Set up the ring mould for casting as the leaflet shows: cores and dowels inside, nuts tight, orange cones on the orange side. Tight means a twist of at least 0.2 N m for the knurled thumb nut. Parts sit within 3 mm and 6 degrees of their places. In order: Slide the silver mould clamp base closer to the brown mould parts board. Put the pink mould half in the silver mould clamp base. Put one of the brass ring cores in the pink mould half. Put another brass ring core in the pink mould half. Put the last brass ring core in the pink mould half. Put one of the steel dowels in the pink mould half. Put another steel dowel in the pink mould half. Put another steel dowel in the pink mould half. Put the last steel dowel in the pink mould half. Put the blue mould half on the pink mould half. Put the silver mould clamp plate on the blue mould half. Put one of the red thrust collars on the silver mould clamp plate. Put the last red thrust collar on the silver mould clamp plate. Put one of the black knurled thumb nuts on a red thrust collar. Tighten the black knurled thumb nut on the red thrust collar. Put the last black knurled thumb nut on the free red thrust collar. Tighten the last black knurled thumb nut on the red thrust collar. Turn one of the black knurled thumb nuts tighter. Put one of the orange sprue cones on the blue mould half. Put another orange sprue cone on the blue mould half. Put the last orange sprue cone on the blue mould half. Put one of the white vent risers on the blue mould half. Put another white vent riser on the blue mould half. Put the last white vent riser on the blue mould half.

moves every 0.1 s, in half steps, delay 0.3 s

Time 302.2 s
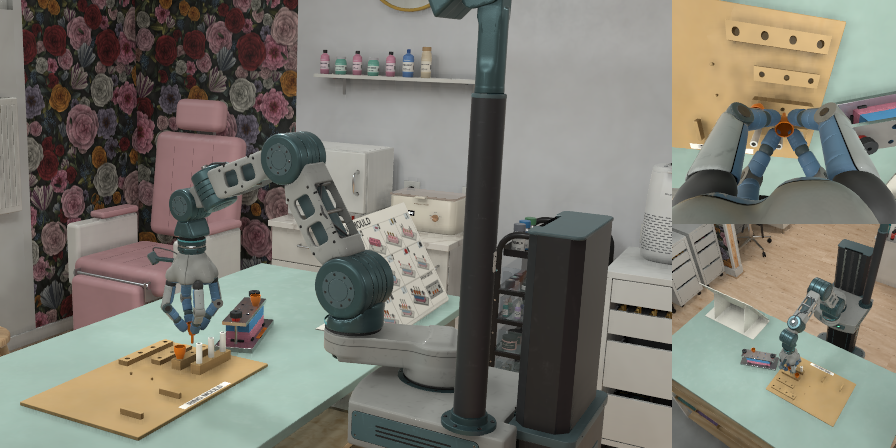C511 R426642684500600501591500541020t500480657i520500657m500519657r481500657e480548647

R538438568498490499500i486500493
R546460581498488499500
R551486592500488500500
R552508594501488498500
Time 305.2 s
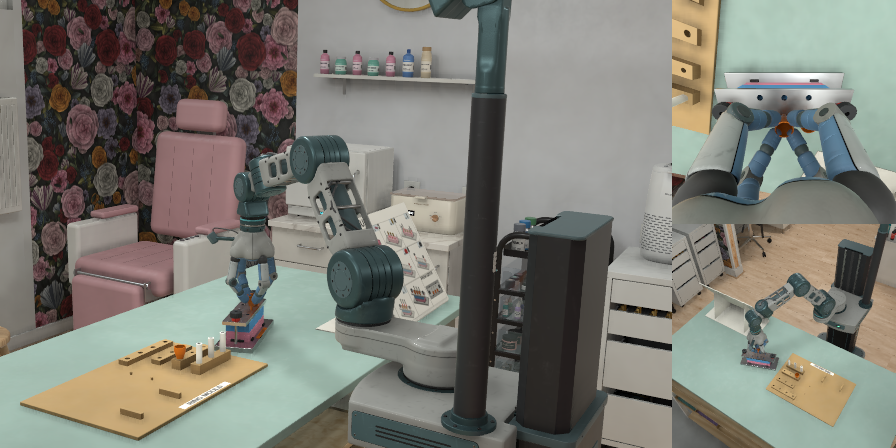C511 R454641731500600501581500559017t500481656i519500657m500518656r483500657e492552675

Ri488499494r512499494
Ri488499494r512499494
Ri487499493r513499493
hold
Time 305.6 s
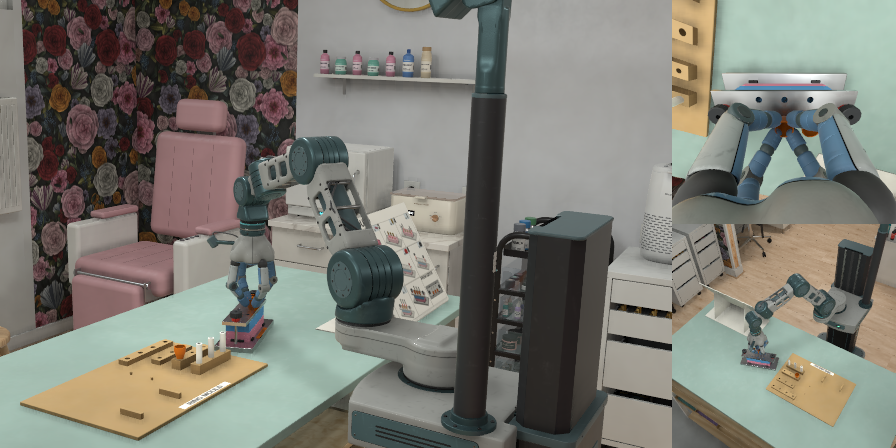C511 R454644731500600500581500559015t500483655i518500656m500517655r484500656e492553675

Rt500503499i493500497m500494498r507500497
Rt500501500i499500500m500499500r501500500
Rt500499500i501500500m500501500r499500500
Rt500497499i503500499m500503499r497500499
Rr497500499
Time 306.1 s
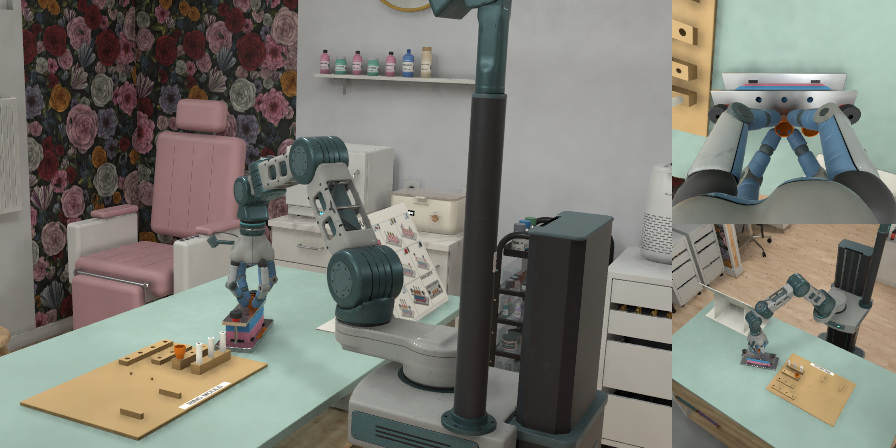C511 R454644731500600501581500559019t500480657i520500657m500519657r482500657e492553675

hold
Rt500499500i502500500m500502500r497500500
Rt500498501m500503501r497500501
R500492500i502500501m500503501r497500501
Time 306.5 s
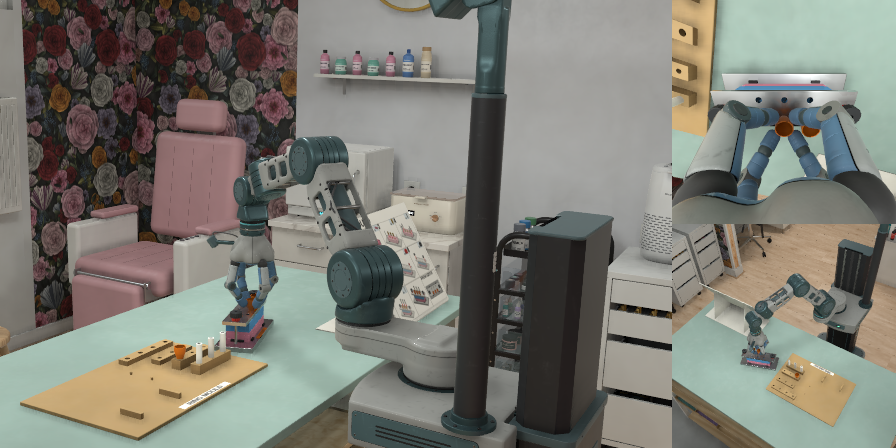C511 R453644731500600501581500559025t500478656i523500657m500521656r479500657e492553675

R498474499t500498501
R495458490
R486452472i501500500m500501500r499500500
R474456451
R463468428500498500500
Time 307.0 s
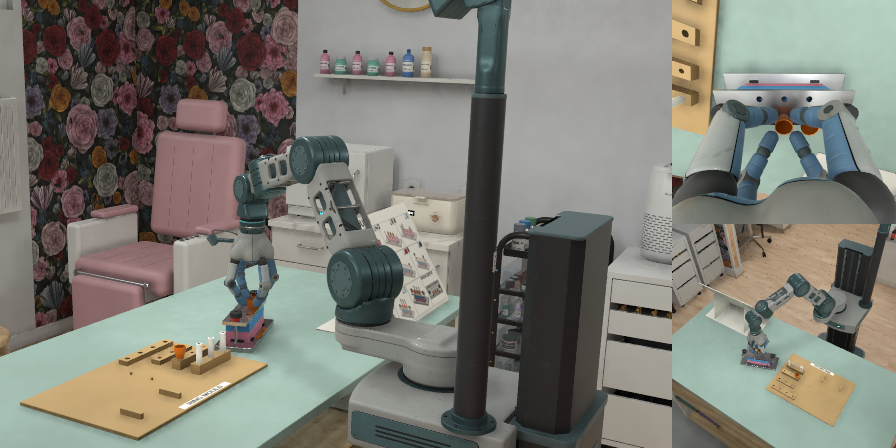C511 R453641731499600501581500559030t500475657i525500657m500525657r475500657e492552675

R455480415
R451490409498496499500
R448498410
R448502410
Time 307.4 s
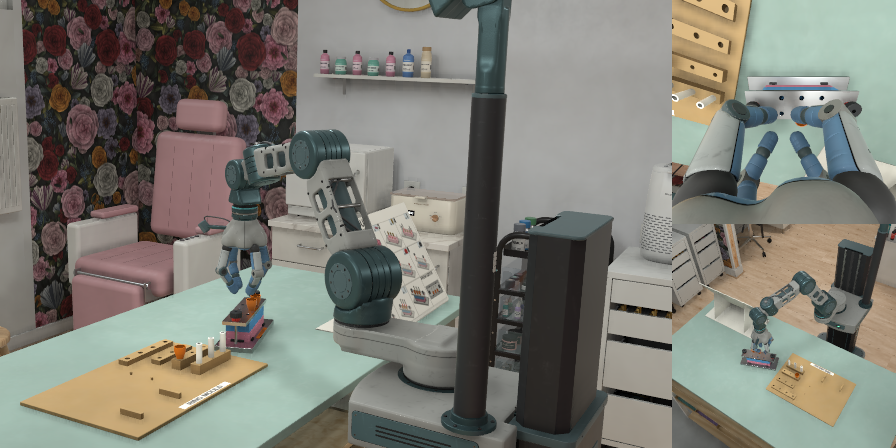C511 R448633721499600501581500559031t500475657i526500657m500525657r474500657e492548666

R448506410500498500500
R448510412500496500500
R451514415500496500500
R455516421
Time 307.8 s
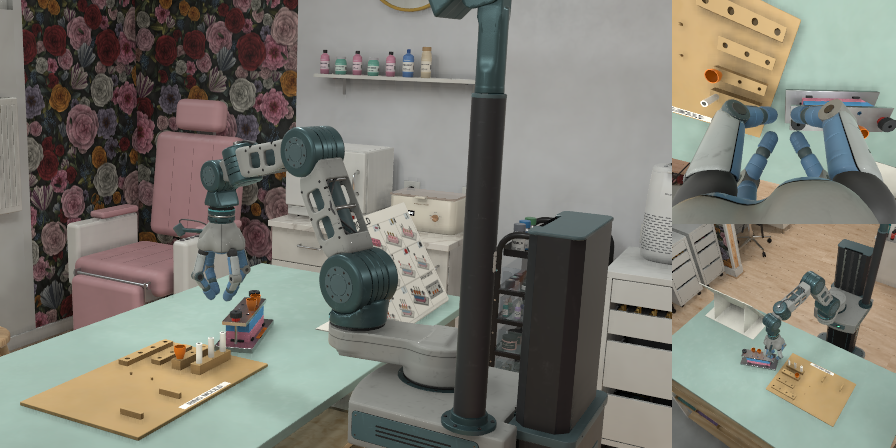C511 R437632702499600500579500561031t500475657i526500657m500525657r474500657e488546655

R463518430500498500500
R469520443
R476522458
R484520471
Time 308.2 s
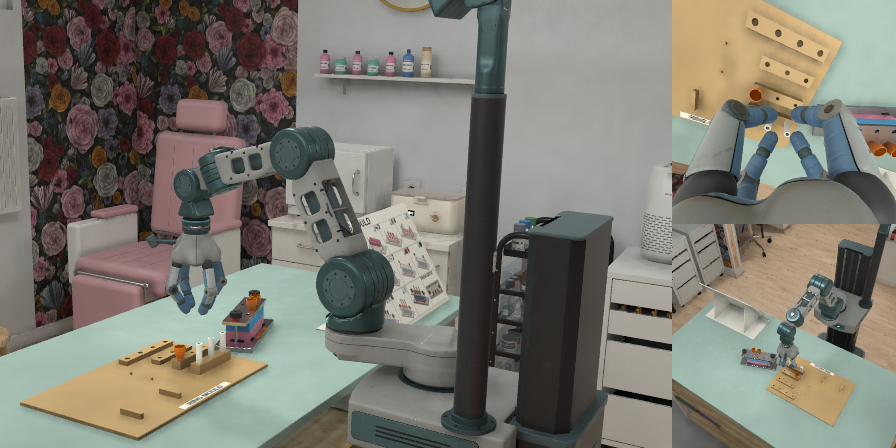C511 R427634684500600501578500562031t500475657i526500657m500525657r474500657e484546646

R491514484
R496506494
R501502498
hold
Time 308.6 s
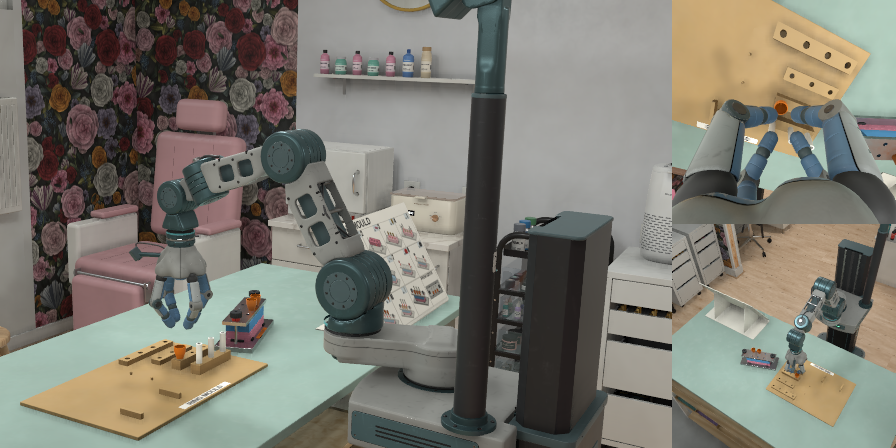C511 R421639675500600501578500563031t500475657i526500657m500525657r474500657e480547642

hold
R499514502
R499528502
R501540503
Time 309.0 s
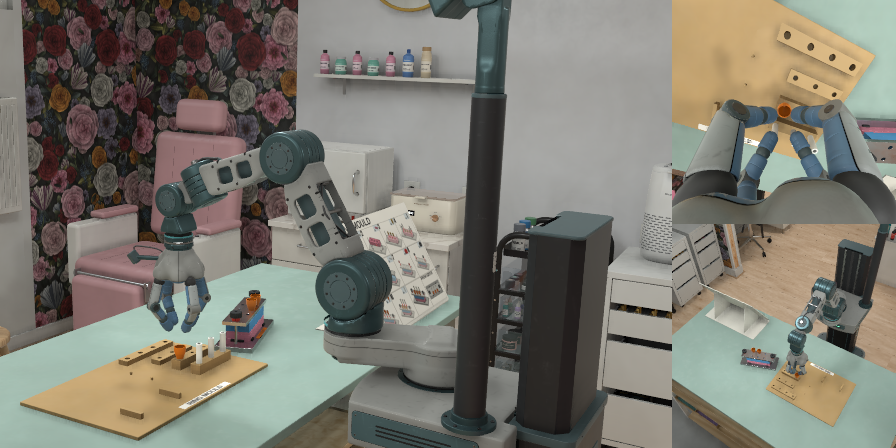C511 R421640674500600501578500563031t500475657i526500657m500525657r474500657e480547642

R502544501
R500542500500498500500
R500538500
R500528500
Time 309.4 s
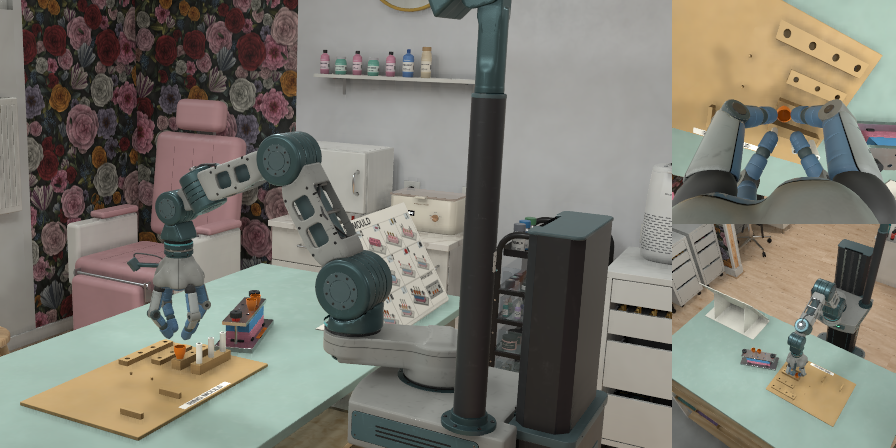C511 R421644674500600501578500563031t500475657i526500657m500525657r474500657e478548643

R500518500
R500508500
hold
hold
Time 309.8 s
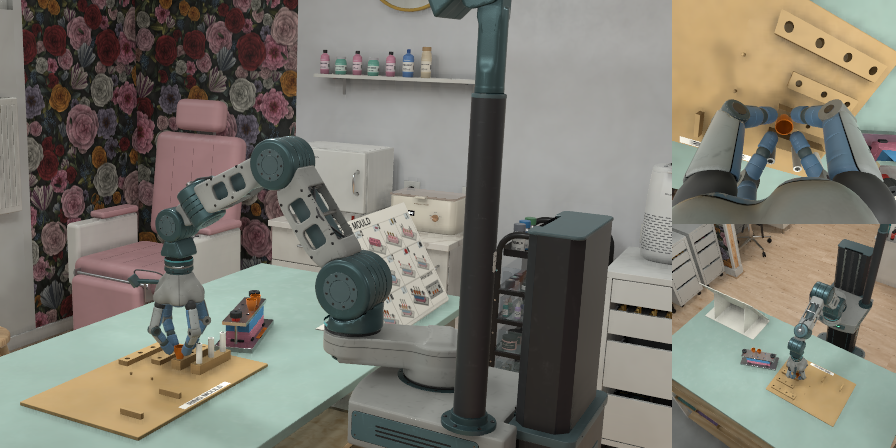C511 R421652674500600500577500564031t500475657i526500657m500525657r474500657e475551644

Rt500504500i496500500m500496500r505500500
hold
Rt500504500i496500500r505500500
Rt500504500i495500500m500496500r505500500
Rt500504500m500496500r505500500
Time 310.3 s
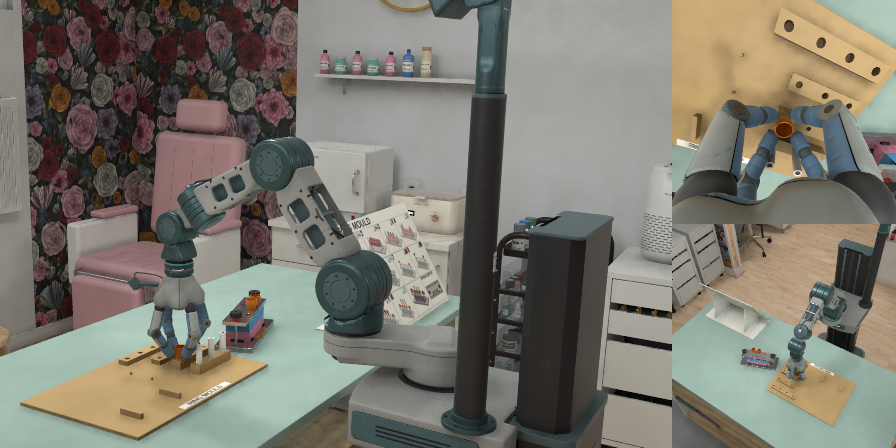C511 R421654674500600501577500564030t500476657i525500657m500525657r475500657e475551644

Rt500499500i499500500m500499500r501500499
Rt500503498i494500497m500494497r507500496
Rt500507496i488500494m500489494r513500493
Rt500510495i485500492m500486492r515500492
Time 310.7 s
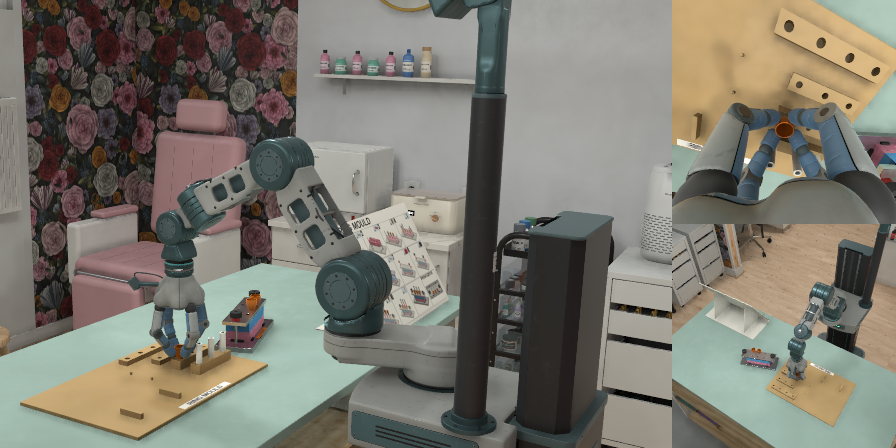C511 R421654674500600501577500564022t500480658i521500658m500521658r480500658e475551644

Rt500509496
Rm500487494r514500493
hold
hold
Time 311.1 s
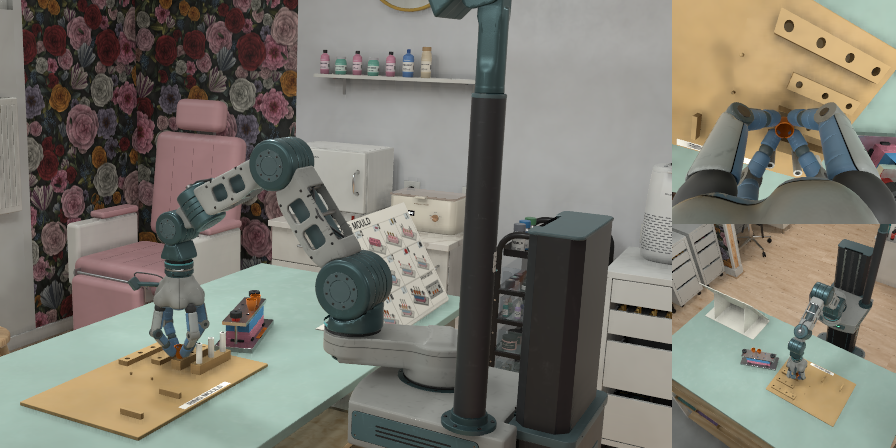C511 R421654674500600501577500564020t500481656i520500657m500520656r481500657e475551644

R500484500
R499466502
R501450503
R505438504
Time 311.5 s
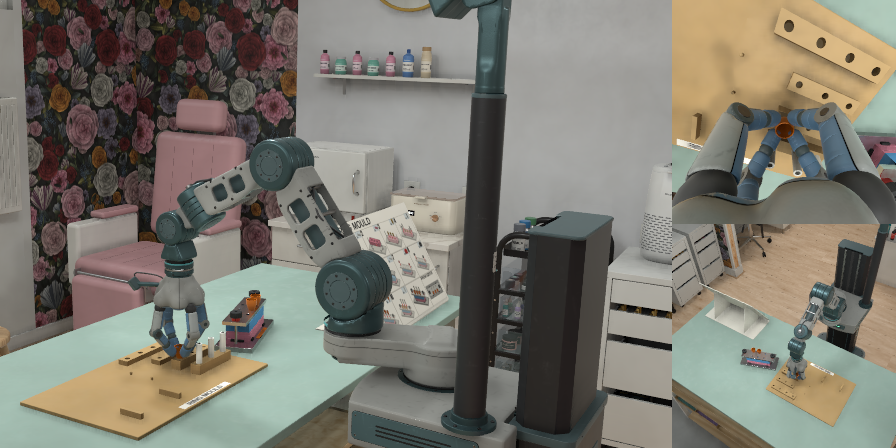C511 R421654674500600501577500564020t500481656i520500657m500520656r481500657e475551644

R509422510
R514410520
R523410538498502499500
R532420555
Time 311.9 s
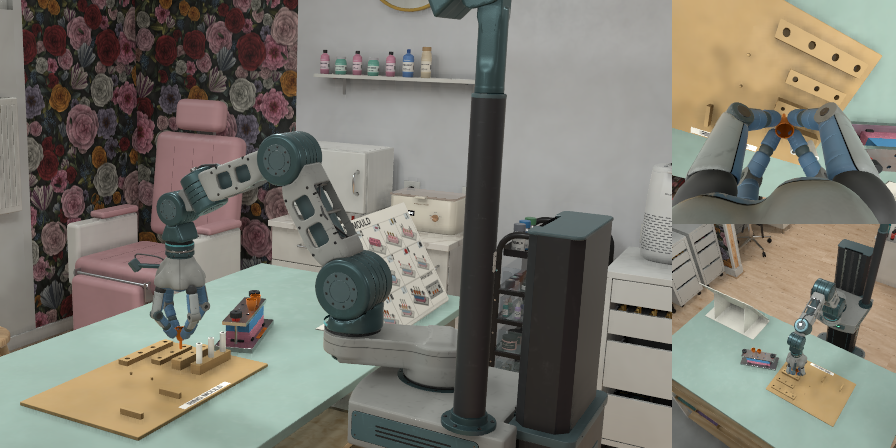C511 R422642675499600501577500564020t500481656i520500657m500520656r481500657e479548643

R544440576498504499500
R554462588
R559488594501504498500
R559506594
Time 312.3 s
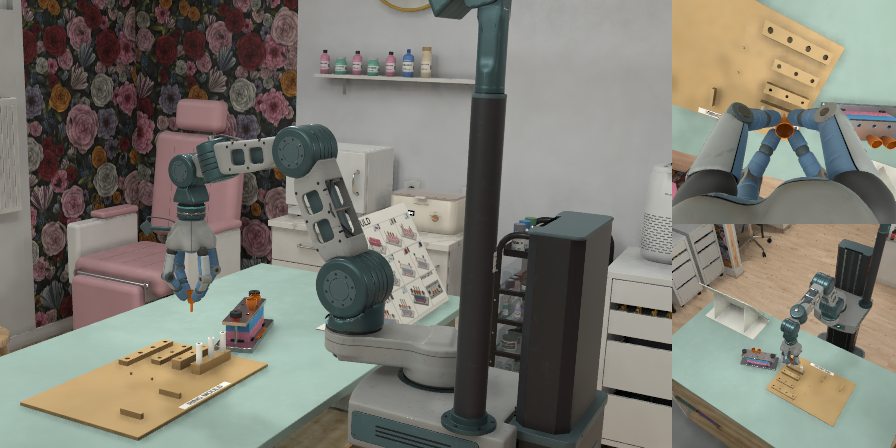C511 R426626681499600500578500563020t500481656i520500657m500520656r481500657e486544644

R556524589500504500500
R554534584
R549542574500502500500
R540544562
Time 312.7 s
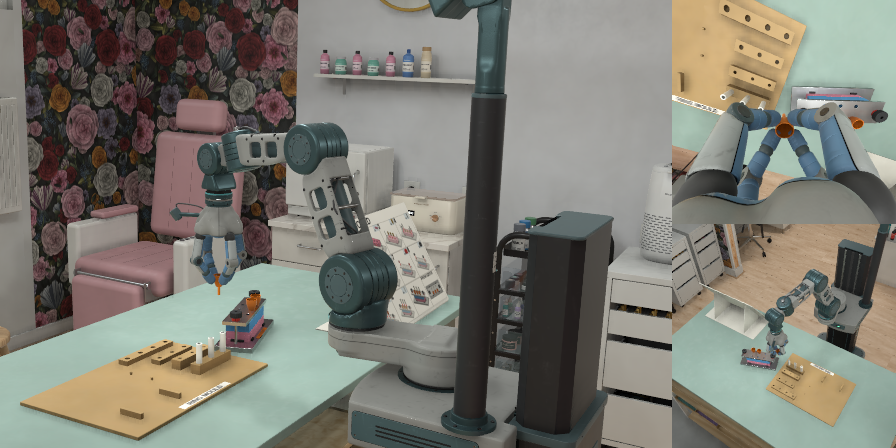C511 R439622703500600500579500561020t500481656i520500657m500520656r481500657e491544653

R531542546500502500500
R524538534
R514530520
R507522511
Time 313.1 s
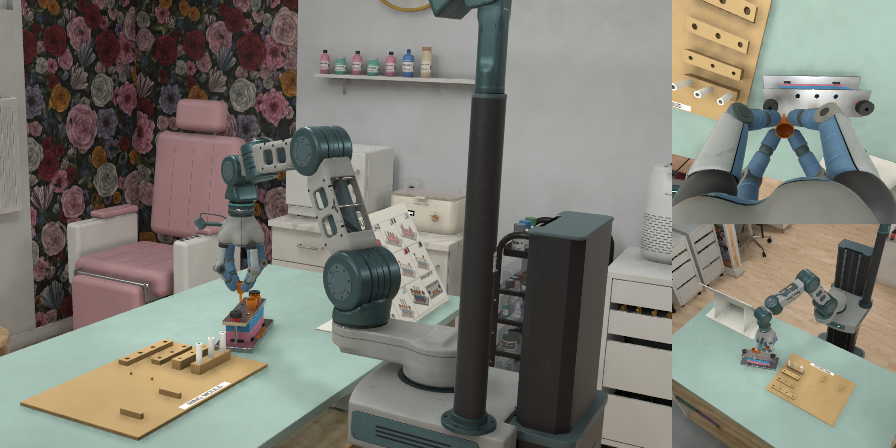C511 R449631718500600500580501560020t500481656i520500657m500520656r481500657e493546663

R502512505
hold
hold
R498498499502500501500
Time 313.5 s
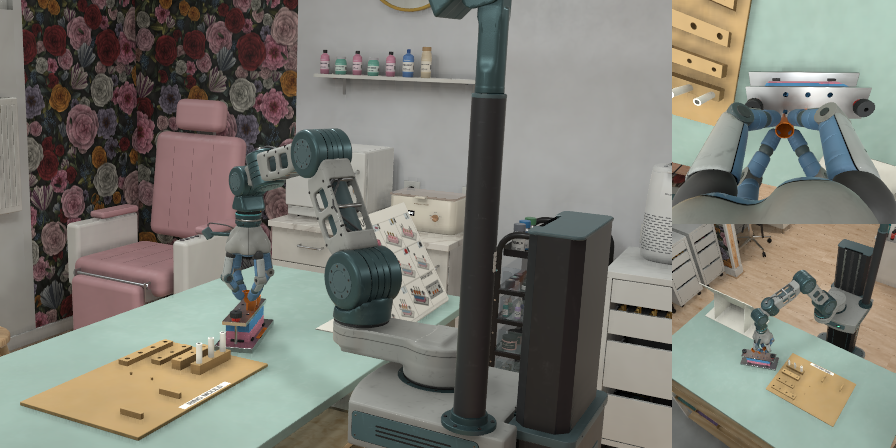C511 R452637722499600500581501559020t500481656i520500657m500520656r481500657e493548667

R498500499
hold
hold
hold
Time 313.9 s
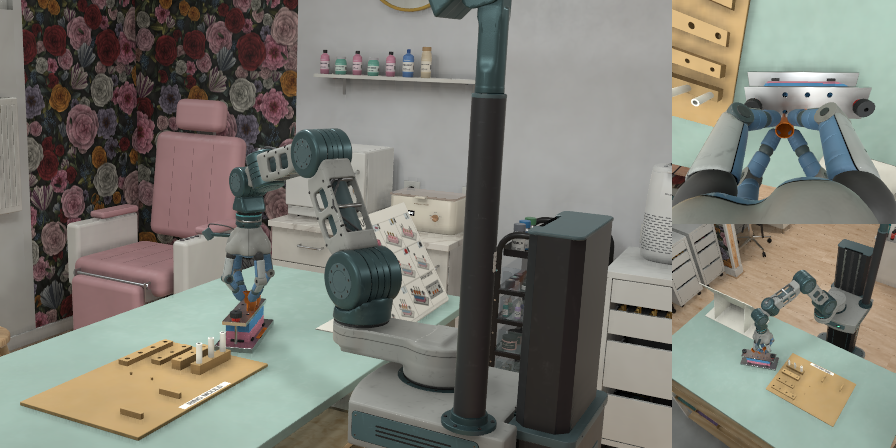C511 R452637722499600500581501559020t500481656i520500657m500520656r481500657e493548667

R502504501
R502510501
R500512500
R500512500
R500512500
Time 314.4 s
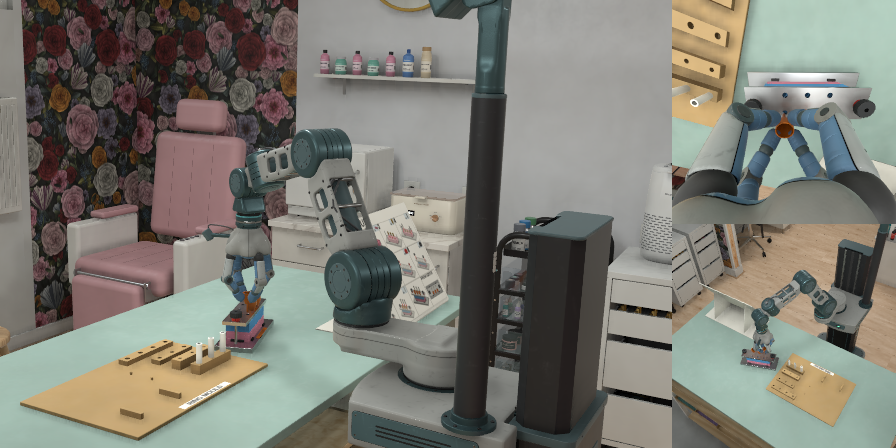C511 R452638722499600501581500559020t500481656i520500657m500520656r481500657e493548667

R499512502
R499512502
R500510500
R502510501t500507497i486500493r512500494
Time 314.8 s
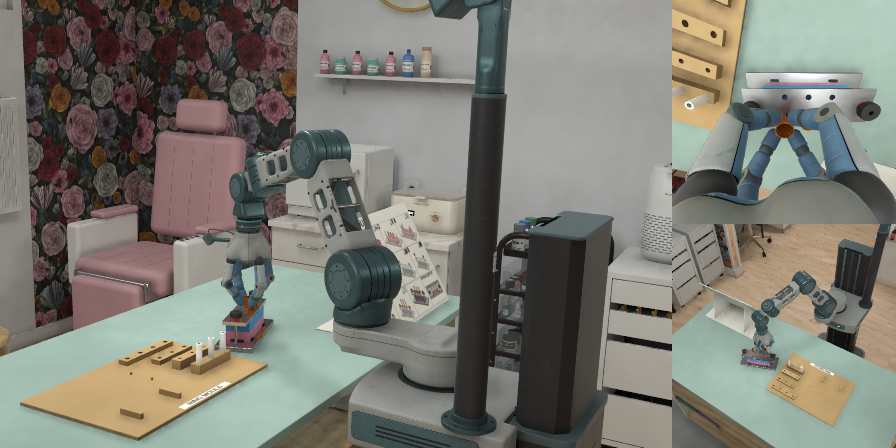C511 R452641722499600500581500559020t500481656i520500657m500520656r481500657e493549668

R502512501
R499512502
R500508500
hold
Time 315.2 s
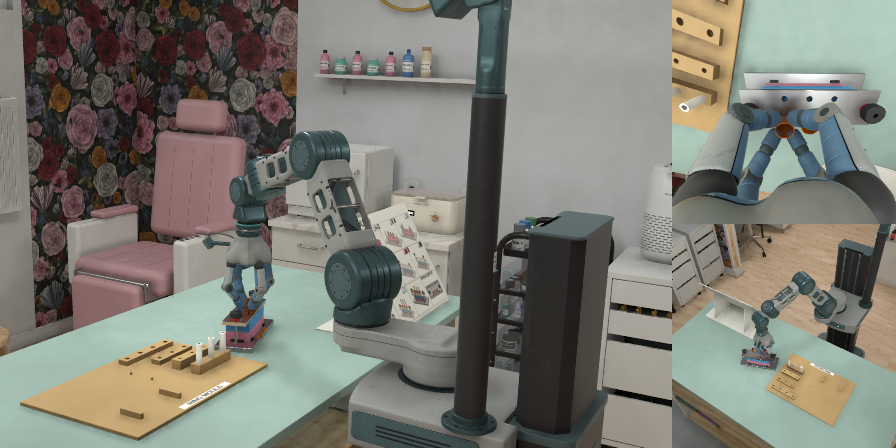C511 R452643722499600500581500559018t500482656i519500656m500519656r482500656e492549669

hold
hold
Rt500504499i492500497m500493497r506500498
Rt500500499i499500500m500499500r500500499
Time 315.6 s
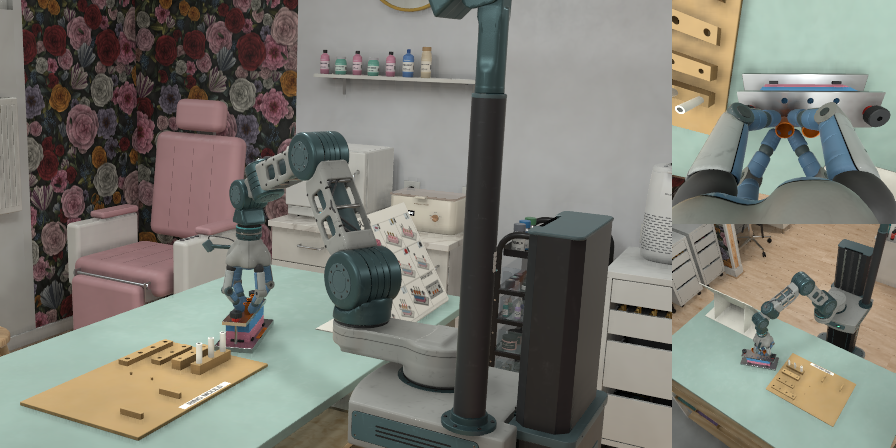C511 R452644722499600500581500559019t500481656i520500657m500520657r481500657e492550669

Rt500498500i502500500m500502500r498500500
Rt500496500i504500500m500504500r496500500
Ri503500499r497500500
Rr497500500
Rt500498500i502500500m500502500r497500500
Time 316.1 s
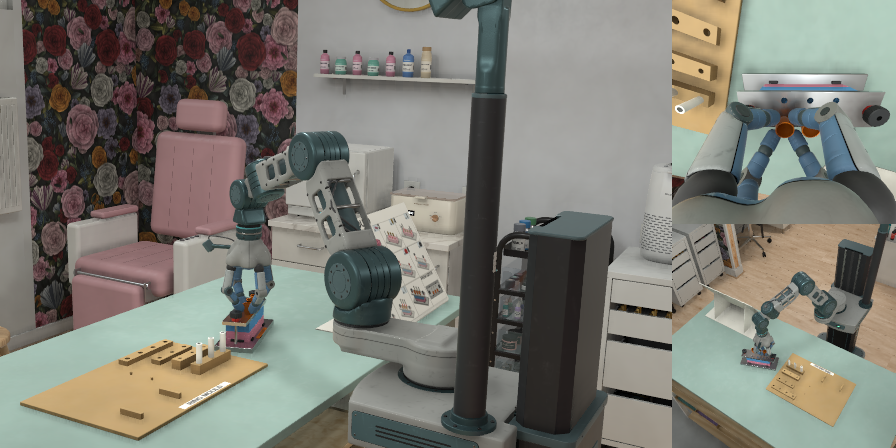C511 R452644722499600500581500559023t500479656i522500658m500522657r479500657e492550669

hold
R500490500t500498500
R500470500t500499501
R498452489t500499501
R492444468m500501500
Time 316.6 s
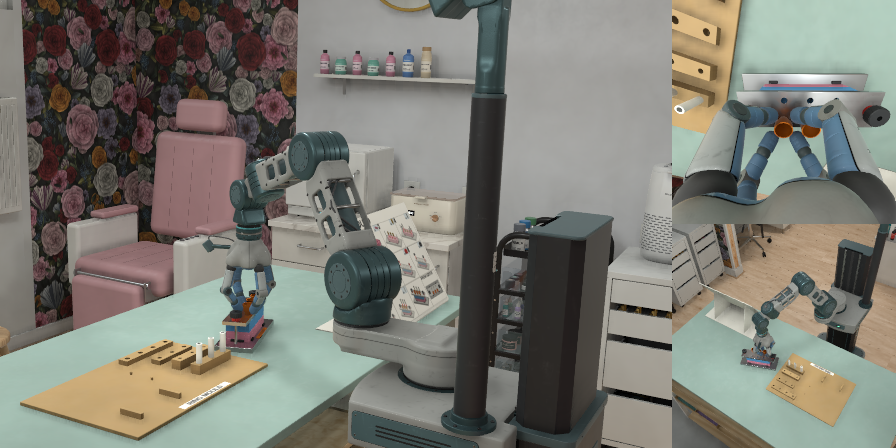C511 R452644722499600500581500559030t500476657i525500657m500525657r476500657e492550669

R483448439501498498500
R475462413499496497500r499500501
R471480399498496499500
R471498399500496500500
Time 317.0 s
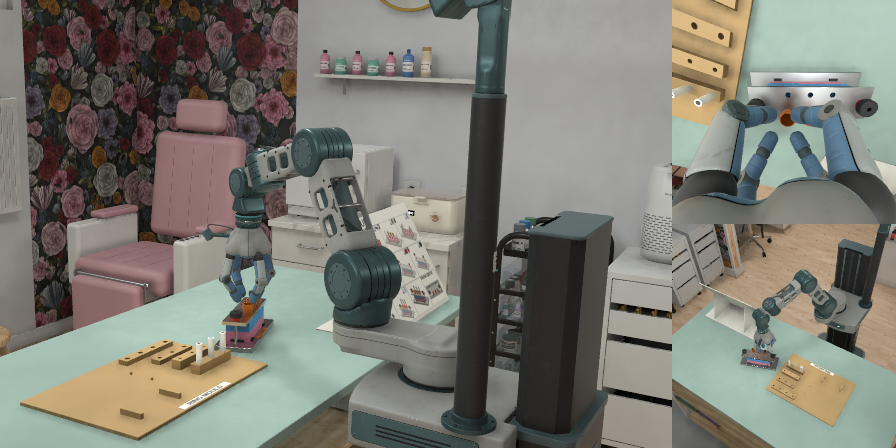C511 R451636719499600501581500559032t500474658i525500657m500525657r475500657e494547665

R475510411500496500500
R478520427498496499500
R484524448
R490526467
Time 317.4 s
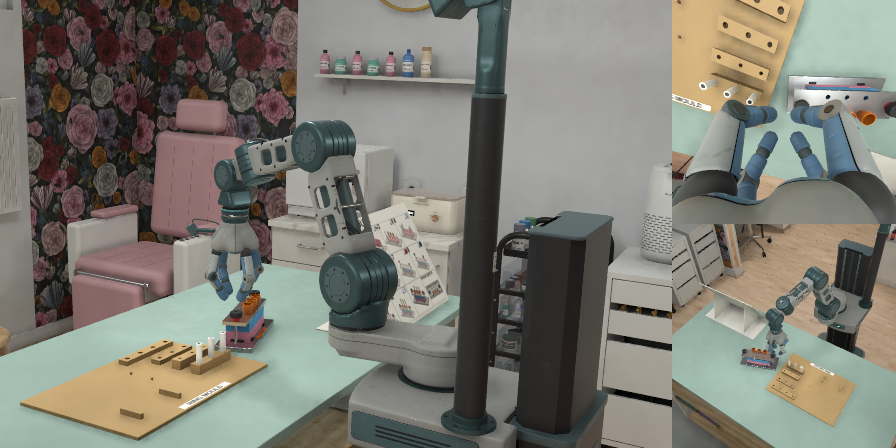C511 R446631700499600501579500561033t500474658i525500657m500526657r474500658e494542651

R496520482500498500500
R498510493
hold
R500500500
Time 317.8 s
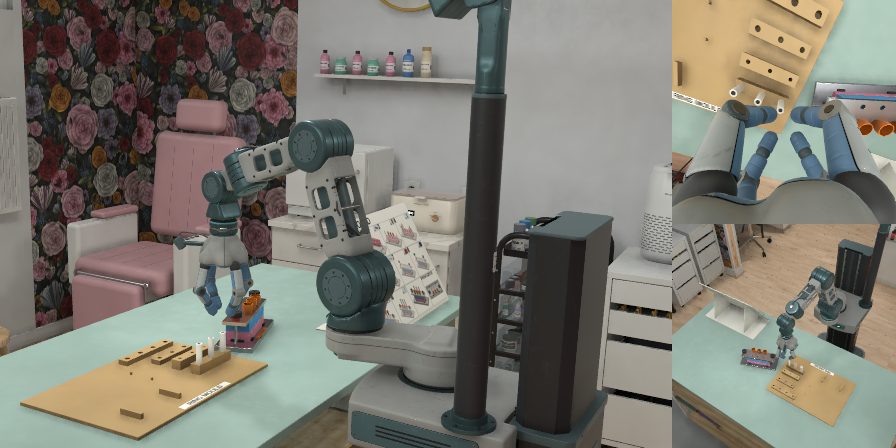C511 R442635688500600500578500563033t500474658i525500657m500526657r474500658e493542645

hold
R502502501t500505500i496500501m500496501r506500500
R501512503
R501526503i496500500m500495500
R499536502t500504499i495500498m500495498r505500498
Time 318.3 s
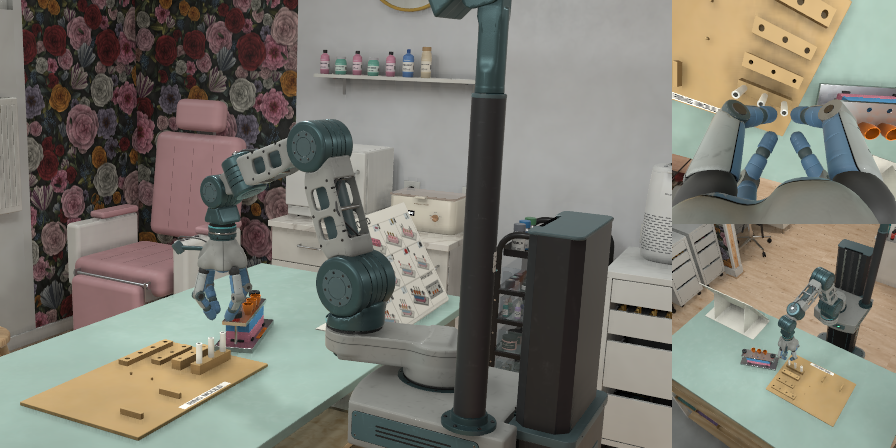C511 R442637687500600500577500564033t500474658i525500657m500526657r474500658e493542645

R499540502t500501500i499500500m500498500r500500499
R500536500r499500500
R500530500t500499500
R501522498
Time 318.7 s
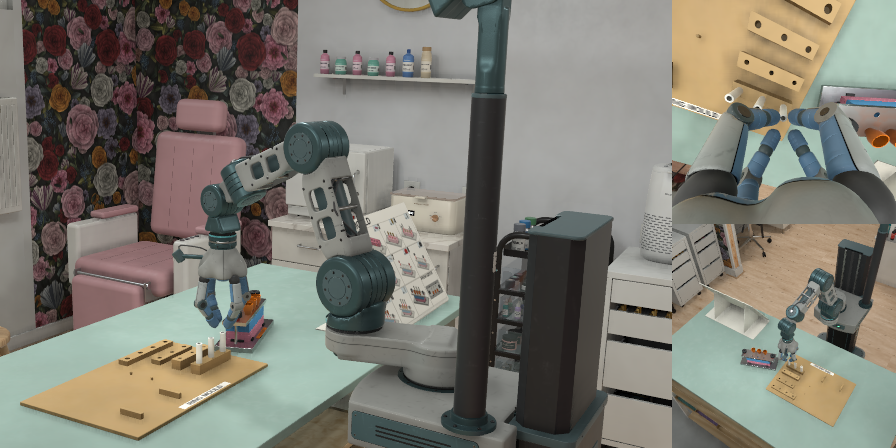C511 R442643687500600500577500564021t500480657i520500657m500520657r481500657e491543646

R502516501
R502510501
hold
hold
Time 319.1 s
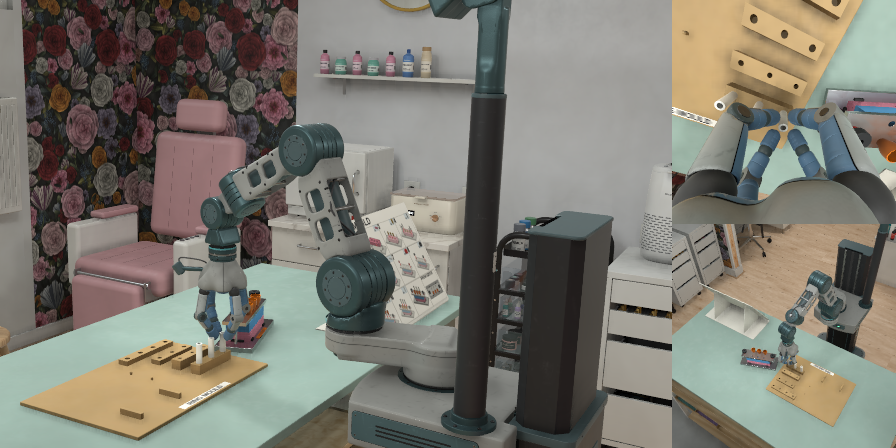C511 R442649687500600500577500564022t500480657i521500658m500521658r479500657e489544648

hold
Rt500504500i494500499m500494499r505500500
hold
Rt500505500i494500500m500494500r505500500
Rt500505500i495500500m500495500r505500500
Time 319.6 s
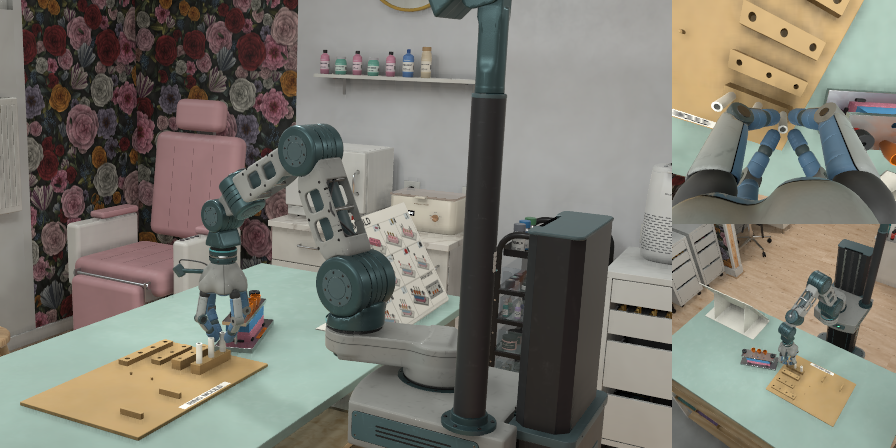C511 R442650687500600500577500564022t500480657i521500658m500521658r479500657e488544648

Rt500505500i496500500m500495500r505500500
Rt500501499i499500499m500499499r501500499
Rt500504497i493500496m500493496r507500496
Rt500508495i488500493m500487493r512500493
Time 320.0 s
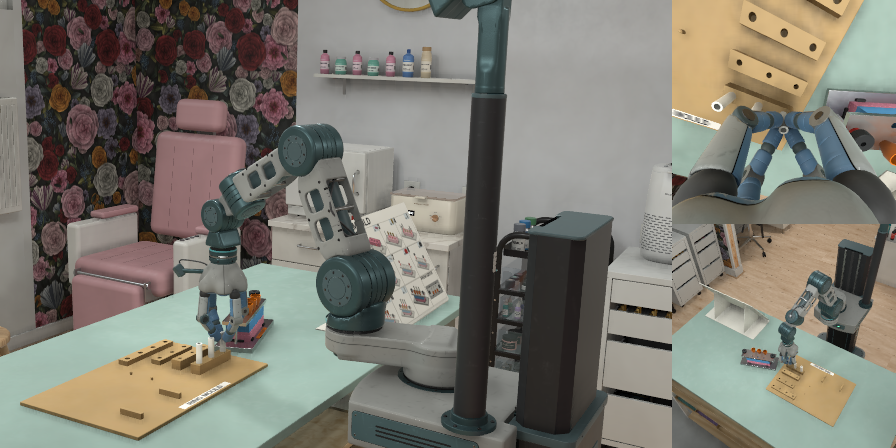C511 R442650687500600500577500564010t500485658i514500658m500514658r485500658e488544648

Rt500510495i485500492m500484492r515500492
Rm500485492
hold
hold
R500486500
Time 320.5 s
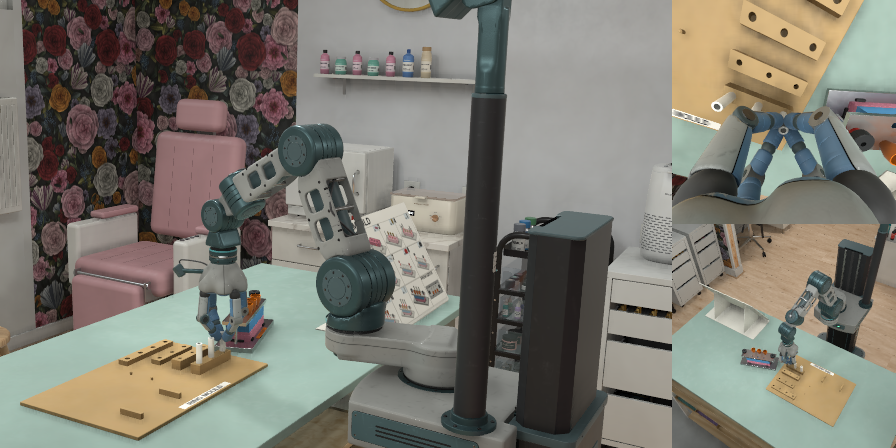C511 R442650687500600500577500564008t500486657i513500657m500513657r486500657e488544648

R499470502
R501454503
R501440504
R501424511
R501412522
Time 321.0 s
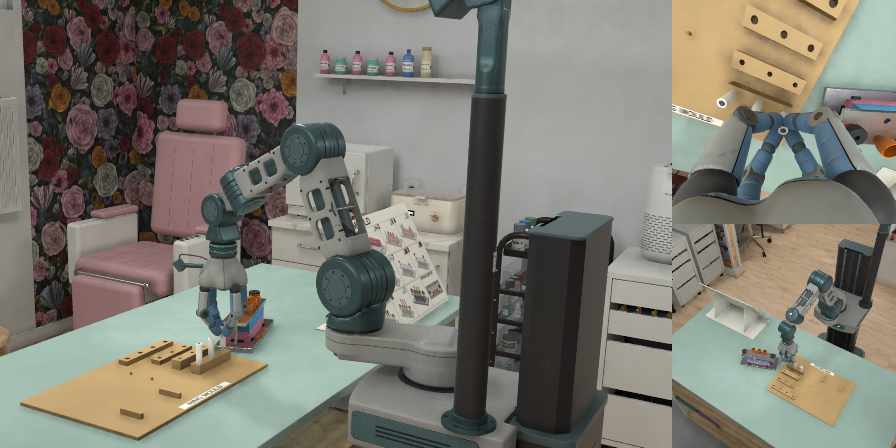C511 R442646687499600501577500564008t500486657i513500657m500513657r486500657e489544647

R503410541498502499500
R505416561498504499500
R509436584
R511460599501502498500
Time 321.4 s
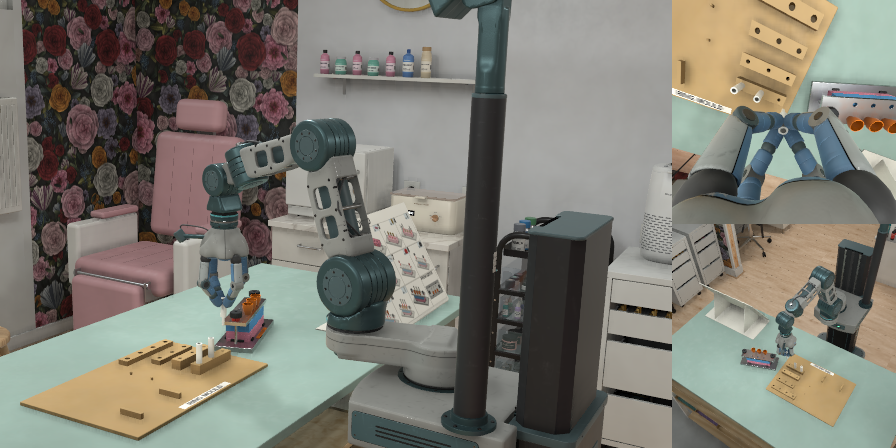C511 R442629690499600501577500564008t500486657i513500657m500513657r486500657e494541645

R514488606501504498500
R514508608500504500500
R512524608
R509534603500502500500
